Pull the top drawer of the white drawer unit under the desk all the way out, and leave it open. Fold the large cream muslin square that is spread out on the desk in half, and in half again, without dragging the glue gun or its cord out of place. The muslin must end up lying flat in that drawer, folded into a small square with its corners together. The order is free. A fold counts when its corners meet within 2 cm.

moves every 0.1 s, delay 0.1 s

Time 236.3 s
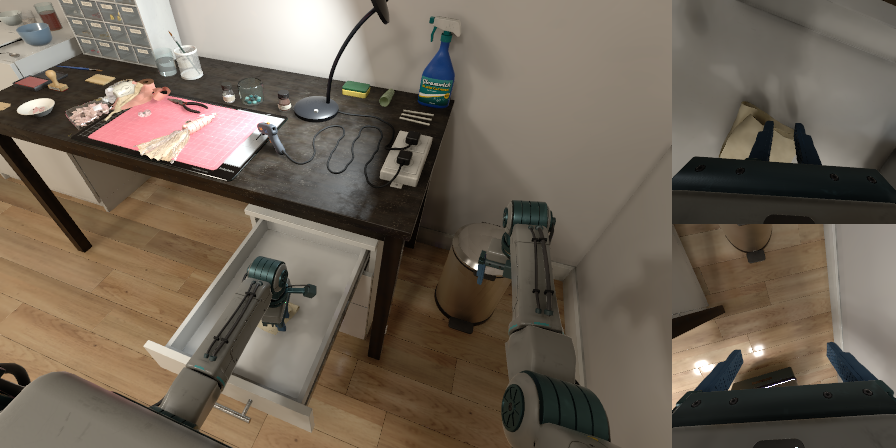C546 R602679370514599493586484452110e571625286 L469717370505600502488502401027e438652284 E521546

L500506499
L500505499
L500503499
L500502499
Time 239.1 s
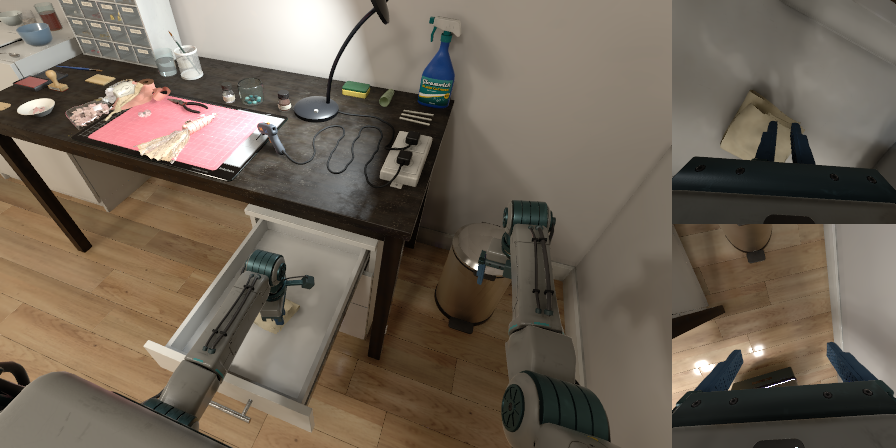C546 R602679370514599493586484452110e570625286 L466714373503600500500500400013e437651286 E521546

L489500500498490502500
L494500499499494501500
hold
hold
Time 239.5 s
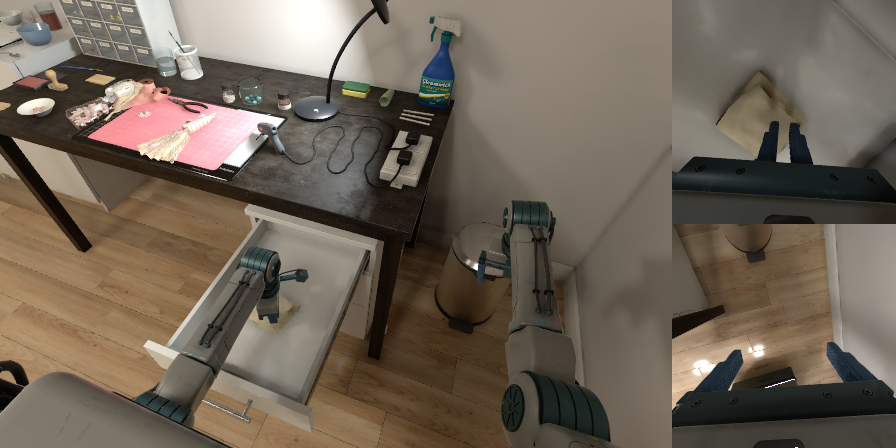C546 R602679370514599493586484452110e571625286 L462715373501600497513497401013e435650288 E521546

hold
L500502499499504500500
L500506499498507500500
L500509499497509500500
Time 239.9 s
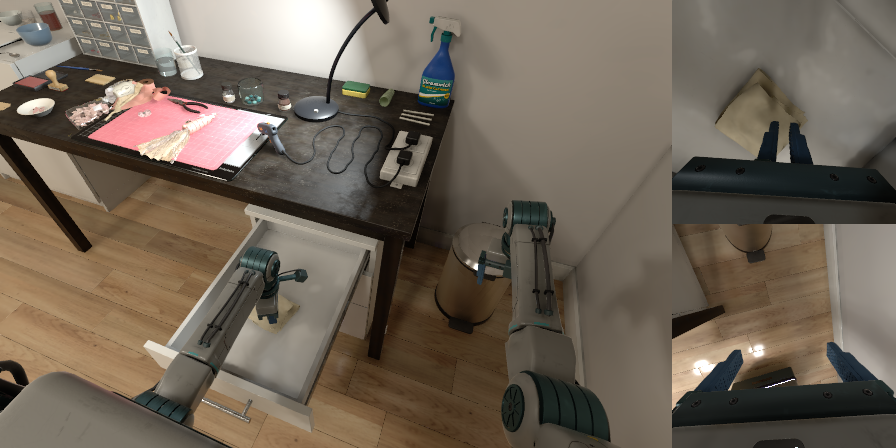C546 R602679370514599493586484452110e571625286 L462715373501600496512496401013e435650288 E521546

L500509499497507500500
L500508499
L500506500500502499500
L500504499
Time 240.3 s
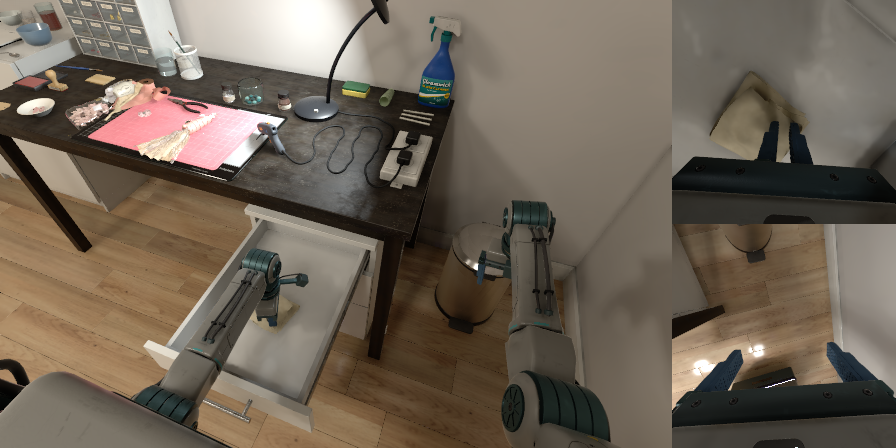C546 R602679370514599493586484452110e570625286 L461719373500600493505493400013e436650290 E521546

L500502499500500500507
hold
hold
hold
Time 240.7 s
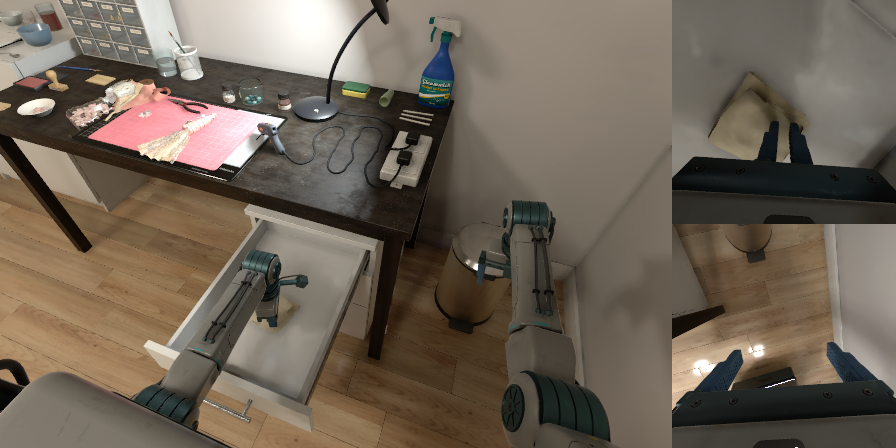C546 R602679370514599493586484452110e570625286 L461720373501600493504493400017e436650291 E521546

L500501498500500500507
L500501497501500500500
L500501496502500500500
L501501495502500500500
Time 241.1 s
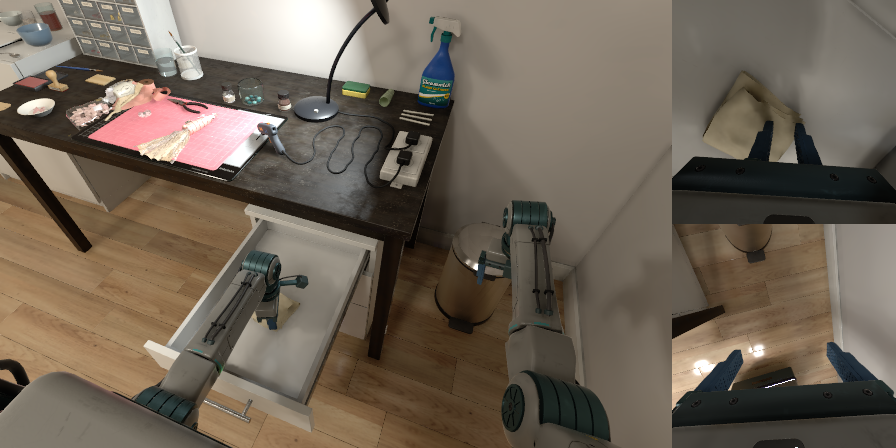C546 R602679370514599493586484452110e570625286 L461720373501600494504494400027e436650290 E521546

L501501494503500500500
L500501495503500500500
L500501496503500500500
L500502497503500500500
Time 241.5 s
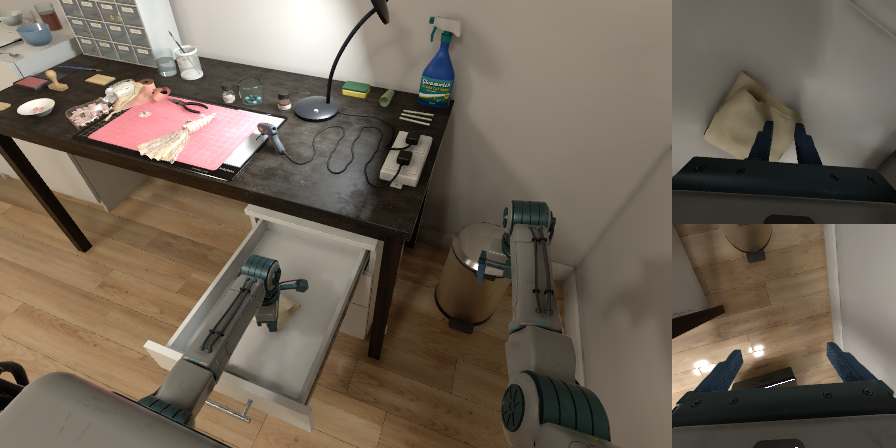C546 R602679370514599493586484452110e570625286 L462720372501600498504498400027e435651287 E521546

hold
hold
L500502498501500500500
hold
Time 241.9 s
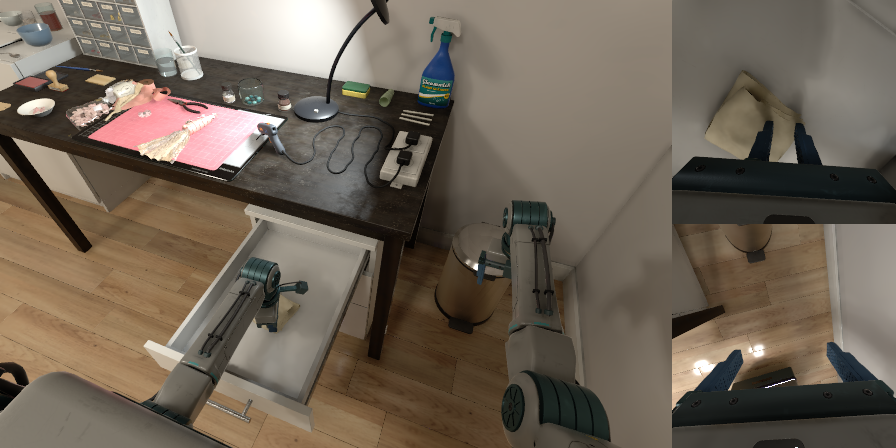C546 R602679370514599493586484452110e571625286 L462720372501600501504501400027e435651285 E521546

hold
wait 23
L500498498
L500494498
L502488500
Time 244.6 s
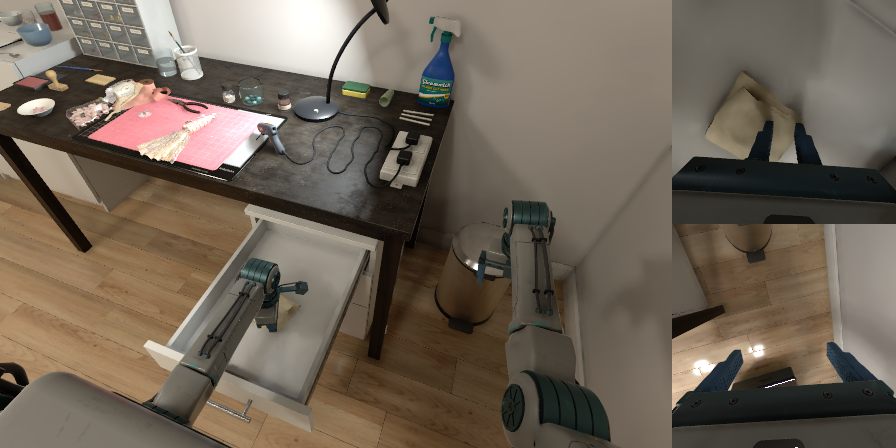C546 R602679370514599493586484452110e571625286 L462720371501600502504502400027e435651285 E521546

L504482503500500500503
L508481505499503500500
L511483506499505500500
L512487506499506500500
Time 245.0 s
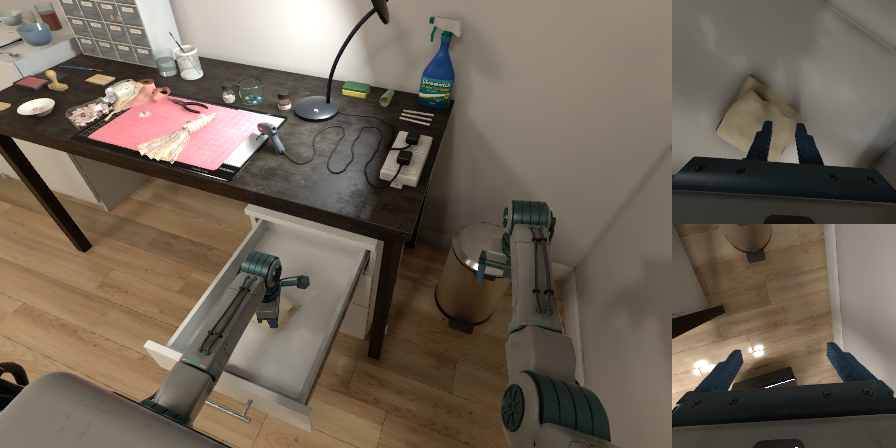C546 R602679370514599493586484452110e571625286 L463715372501600501503501400030e435651286 E521546

L509491504
L505494503500502501500
hold
hold
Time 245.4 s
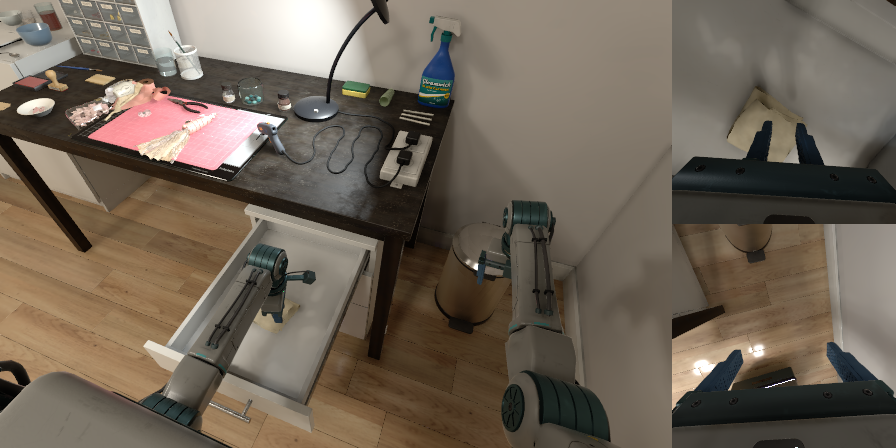C546 R602679370514599493586484452110e570625286 L466712374500600500497500400030e438651288 E521546

hold
L500499498500506499496
L499499497501512499500
L498499496501517499500
